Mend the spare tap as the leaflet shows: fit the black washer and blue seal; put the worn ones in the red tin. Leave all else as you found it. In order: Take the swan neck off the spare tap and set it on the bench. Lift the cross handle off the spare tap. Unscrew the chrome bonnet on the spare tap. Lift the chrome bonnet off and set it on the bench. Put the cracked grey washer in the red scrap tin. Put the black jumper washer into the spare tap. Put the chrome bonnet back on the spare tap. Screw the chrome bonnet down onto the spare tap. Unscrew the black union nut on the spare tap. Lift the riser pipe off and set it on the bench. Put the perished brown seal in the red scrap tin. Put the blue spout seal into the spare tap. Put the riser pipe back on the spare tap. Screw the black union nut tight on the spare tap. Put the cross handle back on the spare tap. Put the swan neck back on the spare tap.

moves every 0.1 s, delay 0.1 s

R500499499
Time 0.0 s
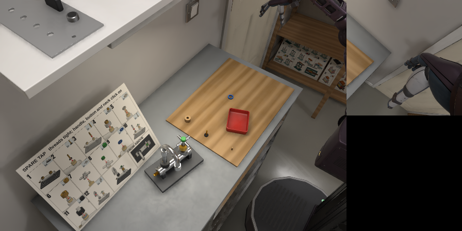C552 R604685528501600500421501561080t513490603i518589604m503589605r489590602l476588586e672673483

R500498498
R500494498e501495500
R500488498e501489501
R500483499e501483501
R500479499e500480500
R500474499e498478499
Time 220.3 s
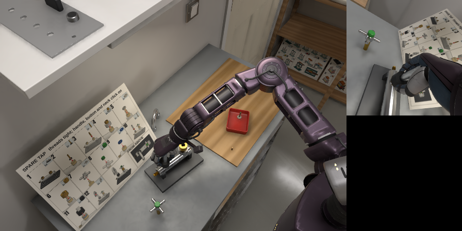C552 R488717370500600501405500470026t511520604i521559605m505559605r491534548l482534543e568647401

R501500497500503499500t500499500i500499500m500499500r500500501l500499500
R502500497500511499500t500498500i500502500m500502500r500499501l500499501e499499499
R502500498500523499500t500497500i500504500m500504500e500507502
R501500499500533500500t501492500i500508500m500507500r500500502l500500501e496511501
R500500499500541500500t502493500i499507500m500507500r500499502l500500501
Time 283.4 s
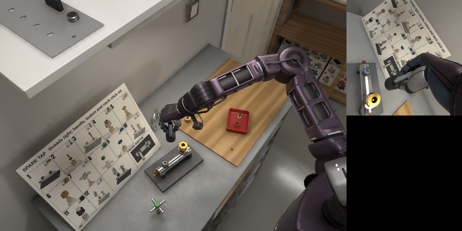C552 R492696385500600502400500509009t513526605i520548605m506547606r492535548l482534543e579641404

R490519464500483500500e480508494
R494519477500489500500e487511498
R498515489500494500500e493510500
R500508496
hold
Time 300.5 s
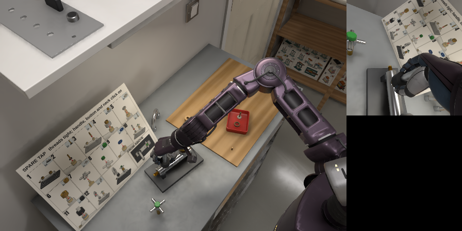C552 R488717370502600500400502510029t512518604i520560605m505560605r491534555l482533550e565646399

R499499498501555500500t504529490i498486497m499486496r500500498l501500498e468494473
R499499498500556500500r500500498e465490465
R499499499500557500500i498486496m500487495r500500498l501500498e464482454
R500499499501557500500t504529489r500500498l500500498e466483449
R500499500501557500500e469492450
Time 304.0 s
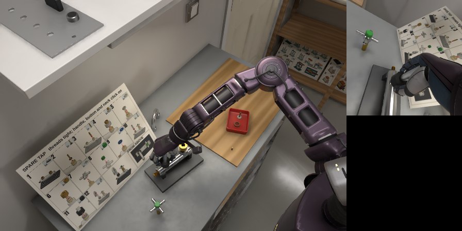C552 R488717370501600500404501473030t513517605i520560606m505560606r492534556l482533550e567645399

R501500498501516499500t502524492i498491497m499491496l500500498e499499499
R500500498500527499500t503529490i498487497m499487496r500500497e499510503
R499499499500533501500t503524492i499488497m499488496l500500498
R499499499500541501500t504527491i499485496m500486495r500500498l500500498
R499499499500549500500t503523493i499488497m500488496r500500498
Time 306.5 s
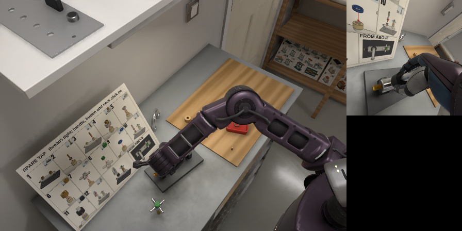C552 R489717370501600499504501600031t514518605i520561606m505561605r492536547l482535543e541639367

R500499499500453501500t499493500i500506500m500507500r500499503l500499503
R501499498500452500500t499496500i500503500m500502500l501497503e526499534
R501500498500452500500t500499500r500499505l500499503e530514543
R501500500499453500500t500501500i500499500r500499504
R501500501499454500500r500500503l500500502
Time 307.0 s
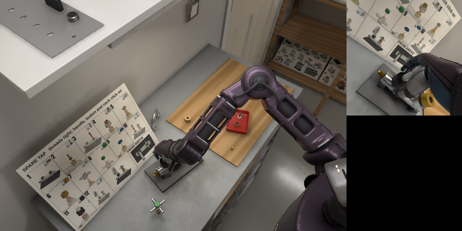C552 R489717370501600500426501567043t513511605i520567606m505567605r492534551l482533546e553640386

R501500500500453500500r500500503
R501501499500453500500r500500502
R500500499499459500500l500500501
R499500499499465500500r500500501l500500501
R499499500500471500500l500500501
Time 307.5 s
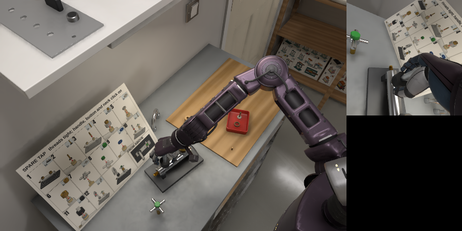C552 R488717370501600501400501492041t513512605i520566606m505566605r492534555l482533548e565642397

R499499499500482501500l500500501
hold
Rl501500501
hold
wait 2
R500501499
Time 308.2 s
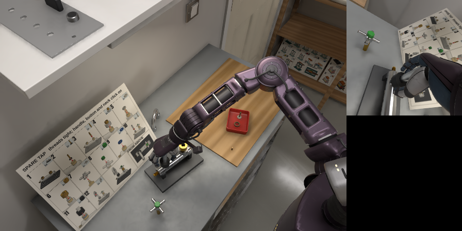C552 R488717370500600501404501471041t513512605i520566606m505566605r492534556l482533550e567645399

hold
hold
Rt500501500i500499500m500499500
R500499498500502500500t500512500i500488500m500488500
R500499498500503500500t500508499i500496499m500496499r500500499
R500500498500503500500t500503500i500496500m500497500r499500500
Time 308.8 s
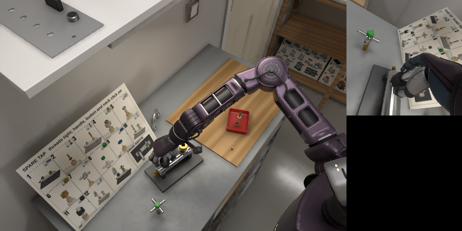C552 R488717370500600501404501472035t513515605i520563606m505563605r492534556l482533550e567645399

R500500498500506500500t500506499i500495499m500496499e499499499
R501500498500516499500t502518496i499489498m500490498r500500498l500500499e499501500
R501500498500527499500t503528491i498485496m500486495l500500498e498508502
R500500499501534500500t505530489i498484495m499485494r501500497
R500500499501542501500l501500498
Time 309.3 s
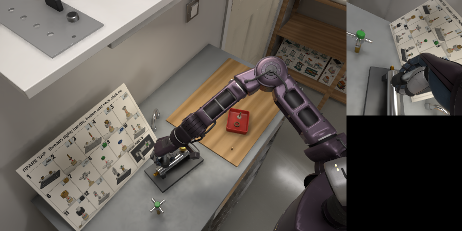C552 R488718370502600500400502495027t511519604i520558605m505560605r491534554l482533549e566645399

R500499499500550500500r500500498l501500498
R499499499500555500500r500500498e469497475
R500500499501557500500r500500498l500500498e465492466
R500500498501557500500e463483454
R500500499501557500500r500500498l500500498e465483448
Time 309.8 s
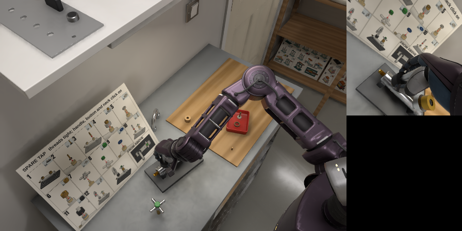C552 R489718370501600499434501575026t513520604i521558605m504559605r492534551l483533546e554644389

R500500500501558500500e469492450
R501500499500557499500e472496448
R501499499500540500500r499501498l500501499e481496459
R500499499501518501500
R501499499
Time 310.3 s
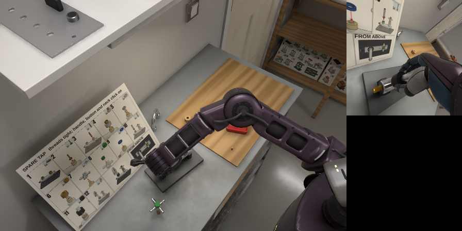C552 R489718370501600499524501597026t513520604i521558605m504559605r492534549l482533544e539639364

hold
Rt504526491i497485496m501488496r500501500l500501500
R501499499500498500500t501512497i498493498m501494498
R501500499500496500500t500499500i500501500m499500500r500499500l500499500
R500500499500484499500t500498500i500502500m499502500r500499500l500499500e506501515
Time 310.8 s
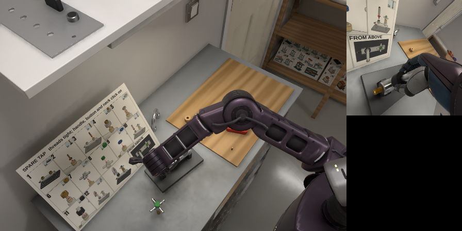C552 R490718370500600500526500596027t513519604i521559605m505559605r491535548l482535543e539639363

R500500499500466499500t499496500i500504500m499504500e515503534
R500500499500455500500t499492500i500508500m501509500r500500502l500500501e521500539
R500499499499452501500r500501504l501499504
R500499498499452500500t500497500i499503500m501502500r500500504e526497533
R501500498500452500500m501499500e529510541
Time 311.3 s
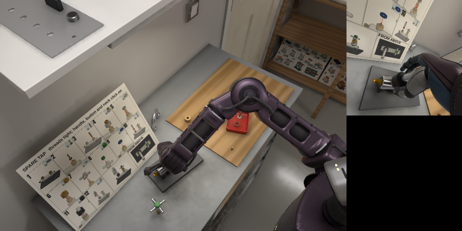C552 R489718370501600500468501595043t512511605i521567606m504568605r492534550l482533545e546639377

R501500499500453500500t500501500r500500502l500500501e532521545
R501500500499453500500t500501500r500500502l500500501
R501500500499453500500t500501500l500500501
R501500499500453500500r500500502l500500501
R501501499500457500500l500500501e517499511
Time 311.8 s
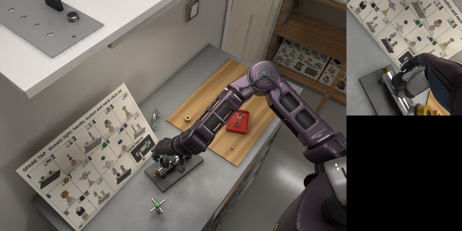C552 R488718370502600500406501535042t512512605i520567606m505567605r492534554l482533548e561645396

R500500499499463500500l500500501
R499499499499467501500r500500501l500500502e508508508
R498498500499479501500
R499499500500491501500
R500500499500498500500
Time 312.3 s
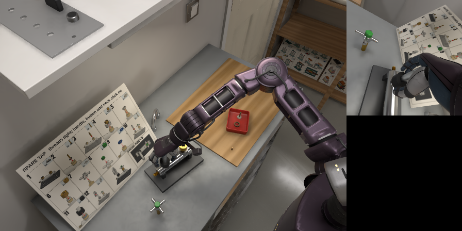C552 R488718370500600501404501473042t512512605i520567606m505567605r492534555l482533550e567647400

hold
hold
R500500499500502500500t500504500i500496500m500496500
R500500499500503500500t500512500i500488500m500488500
R500499498501504500500t500503500i500497500m500498500
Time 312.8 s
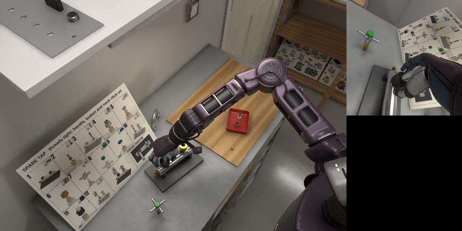C552 R488718370500600500404501472040t513513605i520566606m505566605r492534556l482533550e567647401

R500499498501506500500t501512498i499494499m500495499r500500499l501500498
R501500498500517499500t502522493i499491497m500491496r500500497e499502500
R501500498500529499500t503529490i499486496m500487495e498512503
R500499498500538500500r500500498l501500498
R499499498501546501500t505528490i498484496m499485495r500500498
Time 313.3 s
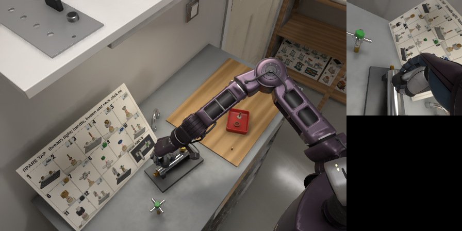C552 R488718370502600500400502497027t511520604i521560605m505560605r492534553l482533549e567648400

R499499498501552501500r500500498l501500498
R499499498500556500500i497485496r500500498l500500498e466488469
R500499498500557500500e462477456
R500499498501557499500m500487495r500500498l500500498e462472446
R500499499501557500500e466484449
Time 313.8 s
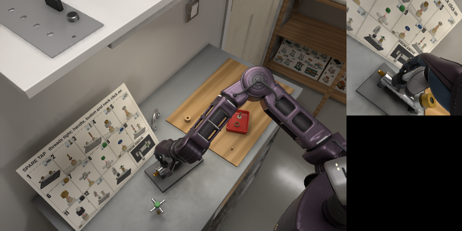C552 R489718370501600499438502579026t511520604i521559605m504559605r492534551l483533546e553644388

R501499499501557500500e469495451
R501499499501553499500r500501498l500501499e474496449
R500499498501533499500
Re494499485
R501499499500502500500
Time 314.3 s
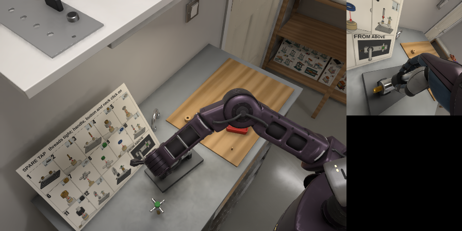C552 R489718370501600500524500597026t512520604i521559605m504559605r492535548l482534544e539640364

hold
hold
R501499499500498500500t504522493i498488497m500490496r500501499
R501499499500493500500t501508498i499496499m500496499r500501500e503499506
R501500499500474500500t500499500i500501500m500501500r500499500e512499524
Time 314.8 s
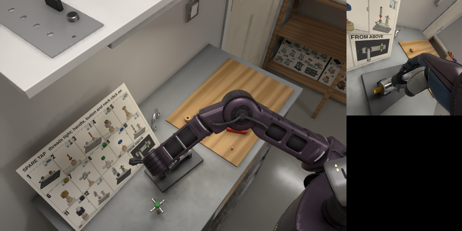C552 R489718370501600499524500597026t512520604i521559605m504559605r492535548l482534544e539639363

R501500499500455500500t499497500i500503500m500503500r500499500e521500540
R500499499499446501500t499495500i500505500m500505500
R500500499499443500500t500492500i500507500m501508500r500500503l500500501e530496540
R501500498500442500500t500493500i499504500m501505500l500499504e534510547
R501500499500443500500t500497500m501501500r499501504
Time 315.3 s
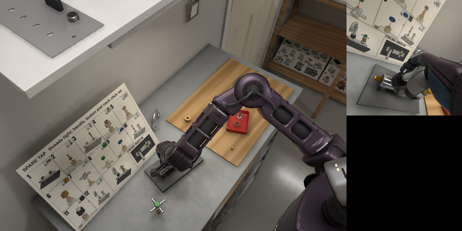C552 R489718370501600500451501587038t512514604i521565606m504565605r492534548l482534544e549638380

R500500500499444500500t500501500r500500504
R500500500499445500500r500499504
R501500499500453500500l500500501
R500500499500462500500l500500501
R499499499499467500500r500500501l500500501
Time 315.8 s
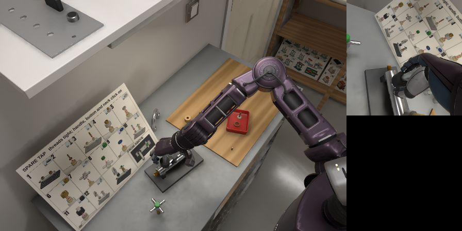C552 R488718370502600501400502506042t512512604i520567606m505566605r492534554l482533548e564642397

R499498500499475501500l501500501
R499499500l501500501
R500500499500497500500l500500501
Rl500500501
hold
